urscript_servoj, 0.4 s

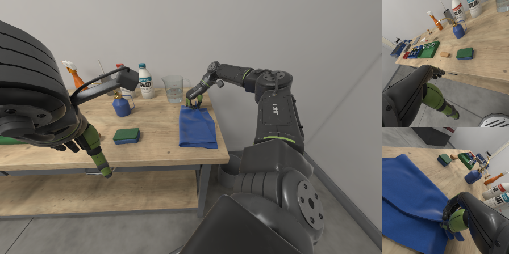R joints -52 112 40 58 147 -77 -82, 475 -514 32, 3 2 -100, 52 85 3, 0, tips 10 29 126, 20 37 105, 5 39 104, -12 47 121, -28 49 109. L joints 128 10 -87 110 -88 93 -80, 357 -55 165, 0 0 -100, -100 0 0, 96, tips 15 12 123, 21 -106 124, 4 -106 125, -13 -107 122, -28 -104 102. Torso joints 314. Head -47 39. Camera 80 -66 394, 53 -57 -63, -73 -68 0
servoj([-0.9095, 1.9540, 0.7049, 1.0043, 2.5658, -1.3449, -1.4270]) # right
rq_move(255) # right
set_thumb([0.010, 0.029, 0.126]) # right
set_index([0.020, 0.037, 0.105]) # right
set_middle([0.005, 0.039, 0.104]) # right
set_ring([-0.012, 0.047, 0.121]) # right
set_little([-0.028, 0.049, 0.109]) # right
servoj([2.2366, 0.1721, -1.5105, 1.9236, -1.5305, 1.6234, -1.3879]) # left
rq_move(0) # left
set_thumb([0.015, 0.012, 0.123]) # left
set_index([0.021, -0.106, 0.124]) # left
set_middle([0.004, -0.106, 0.125]) # left
set_ring([-0.013, -0.107, 0.122]) # left
set_little([-0.028, -0.104, 0.102]) # left
set_torso([0.314])
set_head([-0.8229, 0.6776])

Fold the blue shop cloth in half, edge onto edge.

servoj([-0.8484, 1.8625, 0.6889, 1.1486, 2.4721, -1.2197, -1.4341]) # right
set_thumb([0.012, 0.044, 0.123]) # right
set_index([0.019, 0.030, 0.095]) # right
set_middle([0.005, 0.032, 0.093]) # right
servoj([2.2356, 0.1725, -1.5113, 1.9227, -1.5311, 1.6228, -1.3890]) # left
